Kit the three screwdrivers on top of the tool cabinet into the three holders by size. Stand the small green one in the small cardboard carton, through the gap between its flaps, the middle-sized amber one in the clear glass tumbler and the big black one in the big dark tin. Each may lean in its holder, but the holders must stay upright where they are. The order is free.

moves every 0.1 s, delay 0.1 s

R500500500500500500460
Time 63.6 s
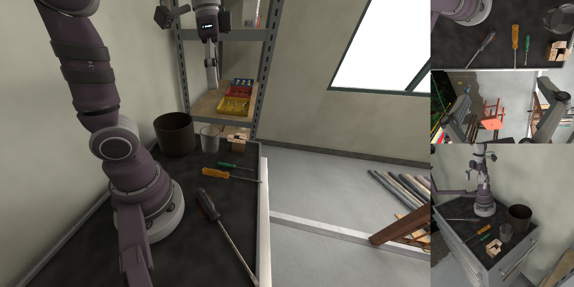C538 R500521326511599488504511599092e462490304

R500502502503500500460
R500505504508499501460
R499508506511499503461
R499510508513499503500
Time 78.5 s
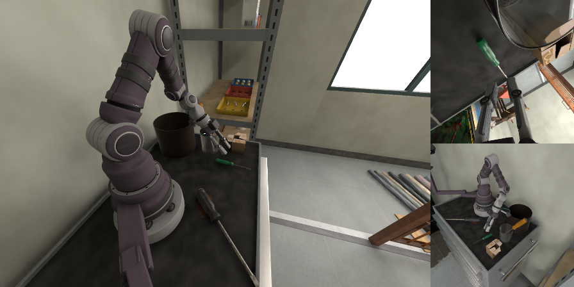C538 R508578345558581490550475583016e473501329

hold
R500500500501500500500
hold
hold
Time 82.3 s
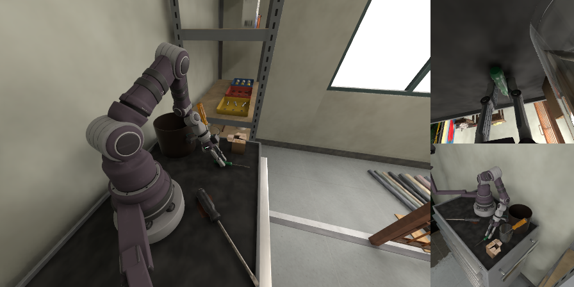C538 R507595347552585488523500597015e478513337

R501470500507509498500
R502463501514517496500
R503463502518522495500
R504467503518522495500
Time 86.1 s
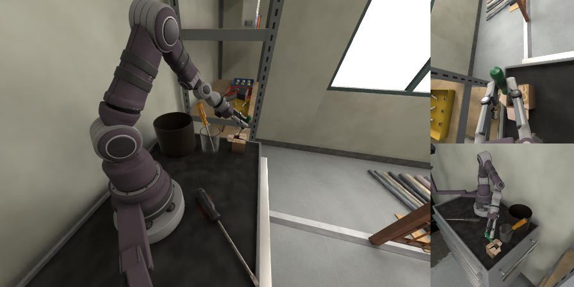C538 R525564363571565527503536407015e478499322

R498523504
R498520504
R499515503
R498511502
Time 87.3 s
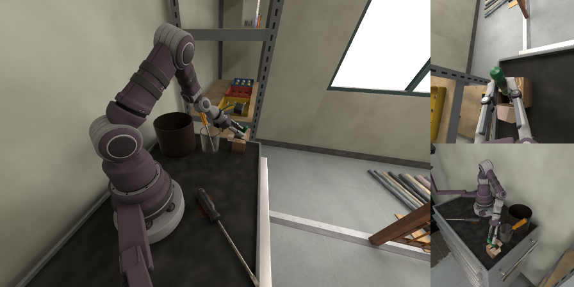C538 R524574364570566527502536407017e483506328

hold
hold
hold
hold
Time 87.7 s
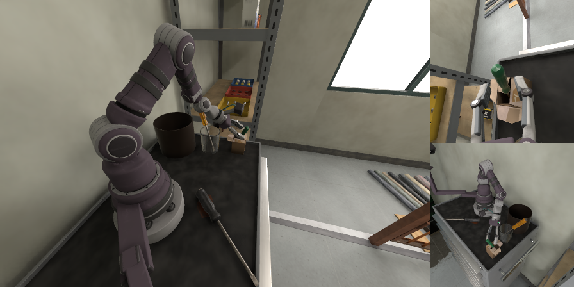C538 R524574364570566527502536407038e483506328

hold
R495493497
R490485494
R484477491
R481472488500501500511
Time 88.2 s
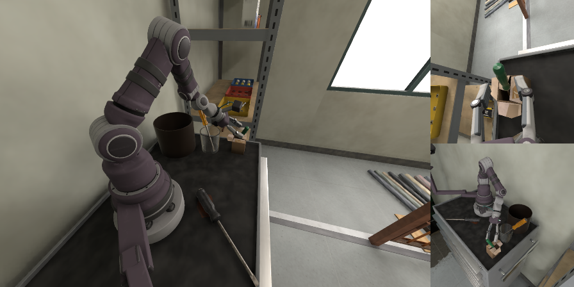C538 R522571363570566527502536407038e481504327

R480470485498503501500
R481471480496507502500
R481475469493513503500
R480480457492519504500
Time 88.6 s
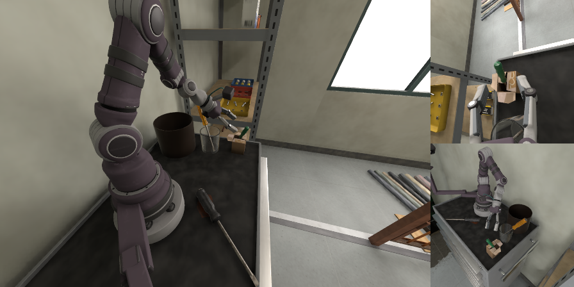C538 R515561357570568522497533406048e473496320

R478489447491524505500
R477499443490527505500
R476511447490530506500
R476520454490531506500
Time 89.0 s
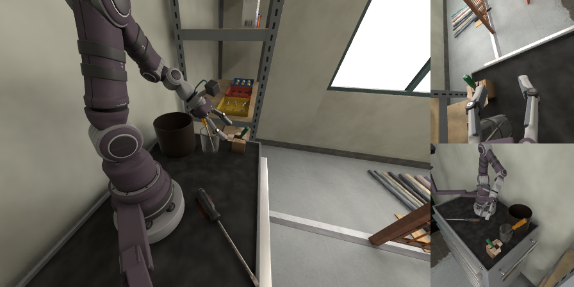C538 R507557339569573494468522408049e464491313

R475529458491531506500
R474536459491531506500
R473542459492530506500
R475545459492528506500
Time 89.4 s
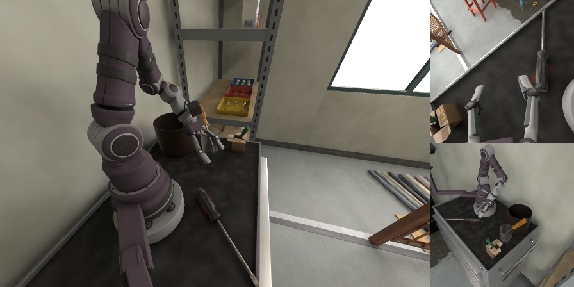C538 R498568323555575462435510425049e468494319

R480539464494522505500
R486530472496516504500
R492517484498509502500
R496508493
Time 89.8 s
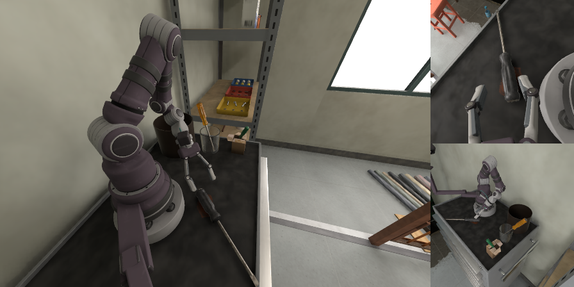C538 R491582311538574444417501444049e478504330

hold
hold
hold
R502510497500501501500
R504520494
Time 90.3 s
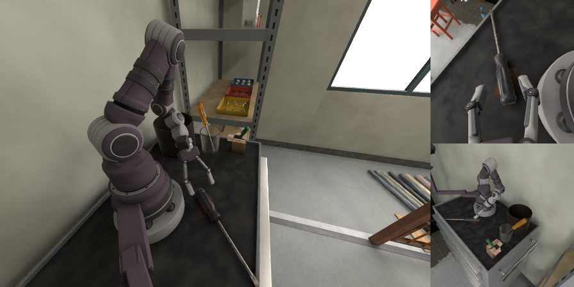C538 R491583310537574444416501445049e478505330

R505526493
R505524493
R504520495
R502515496
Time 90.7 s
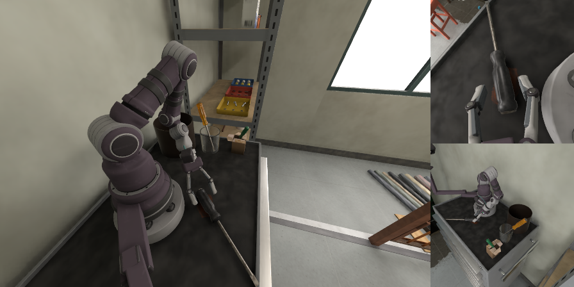C538 R493592308536574443416500446049e483514335

R501510498
R501506499
hold
hold
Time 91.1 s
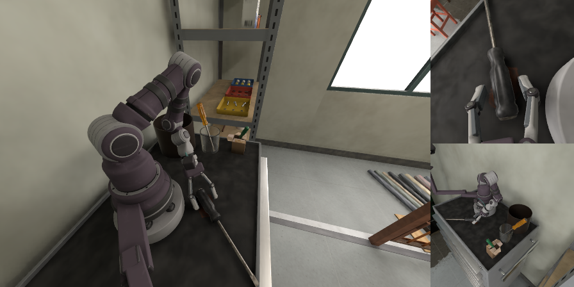C538 R493595307536574443416500446049e484517336

hold
R500500500500500501460
R500500500500500501460
R500500500500500500460
R500500500500500500460
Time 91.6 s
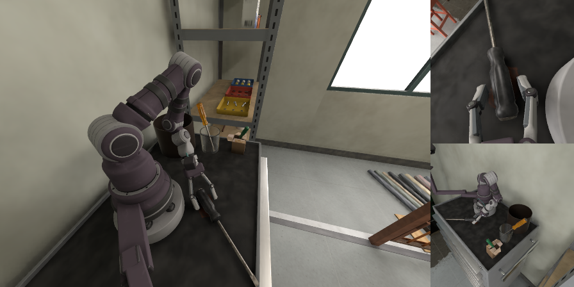C538 R493595307536574443416499446042e484517335

R500500500500500500462
hold
hold
hold
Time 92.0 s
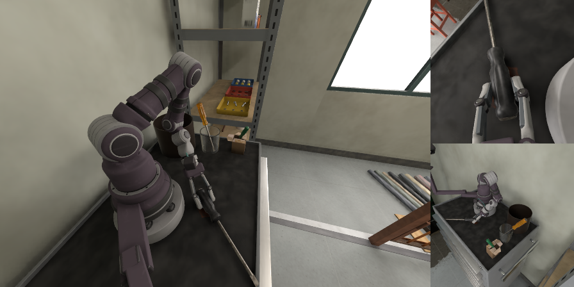C538 R493595307536574443416499446029e484517336

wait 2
R502491504
R504482508
R506472513500499500500
R507465516500498499500
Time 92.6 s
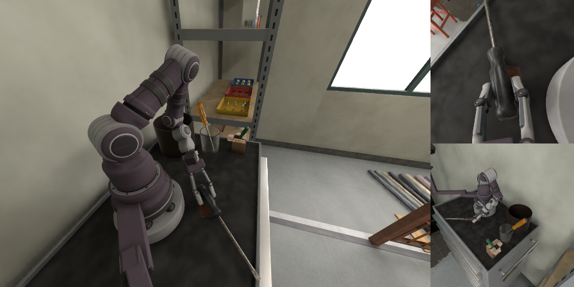C538 R494591309536575444416499446029e484514334

R506463517500496499500
R504466514499496500500
R501478509499497500500
hold
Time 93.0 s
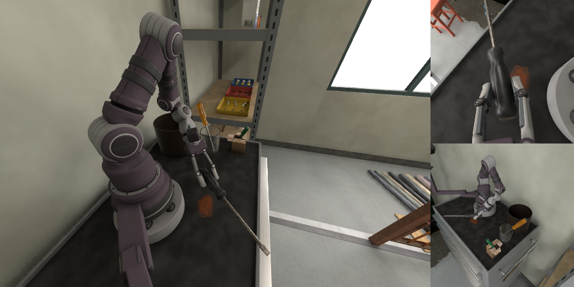C538 R496579314538574445418500442029e478503328

hold
hold
R500485505500496500500
R499469510499490501500
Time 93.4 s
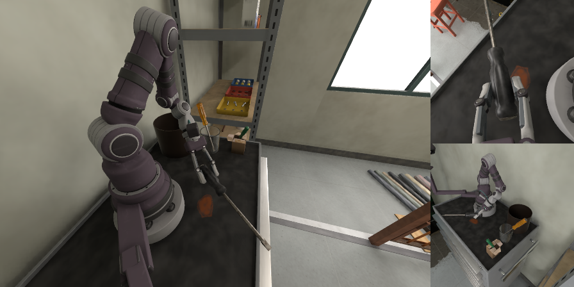C538 R496577315539574445419500442029e476501327

R496456513497481504500
R494451513494472508500
R492450511491465511500
R490452509489459513500
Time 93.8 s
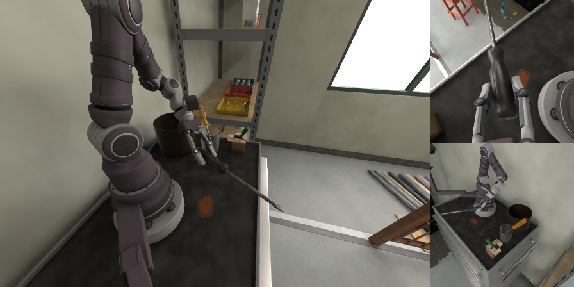C538 R494562320547575454437492423029e466493318

R489454508487455513500
R490456508485452513500
R490460511483451512500e470504467
R491463514482450511500
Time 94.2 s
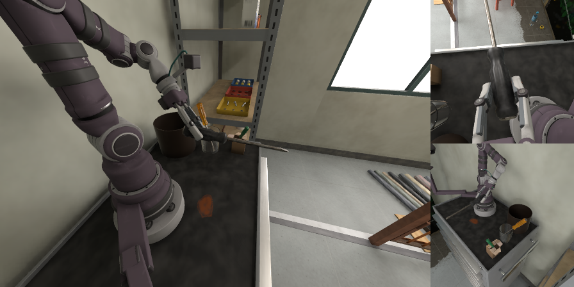C538 R490545323556578472491472404029e453490301

R491466517481450509500
R491468518481450508500
R491472518481450506500
R491475517481449505500
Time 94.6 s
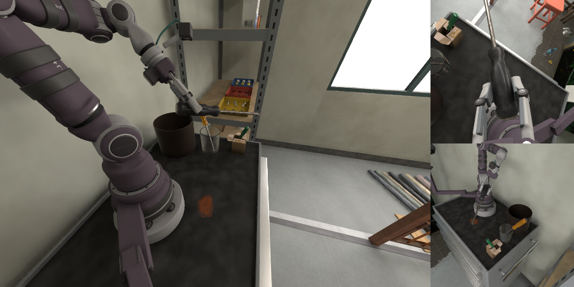C538 R487533329558581490550455426029e445492294

R490478516481449503500
R490480516481450502500
R490483515482450500500
R490486514482450498500
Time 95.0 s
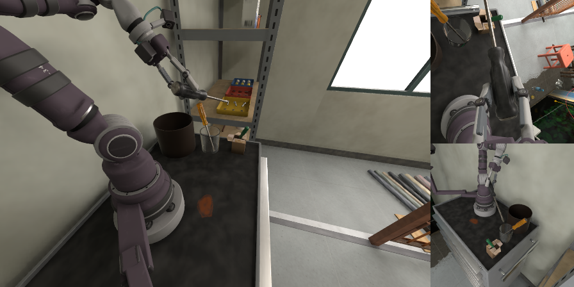C538 R483525335555583507583447482029e441493291

R490490512482450497500
R491494512482450495500
R492499510483450494500
R493503509484452493500
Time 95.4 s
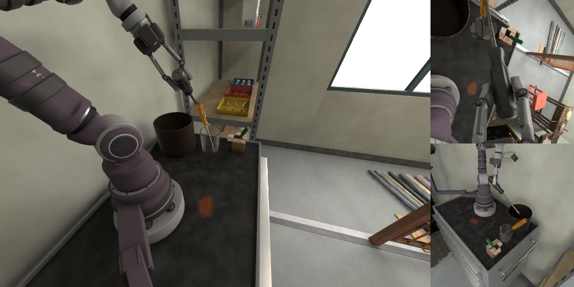C538 R480522340549584521571447546029e441494288

R495505506487459494500
R497507504490469495500
R498505502494482497500
hold
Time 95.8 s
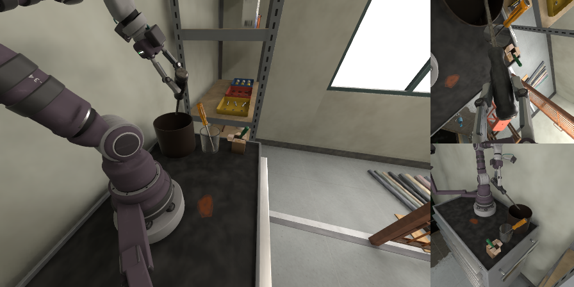C538 R478524342543585530537453580029e442495284

hold
hold
R497510504
R494522510501500500500
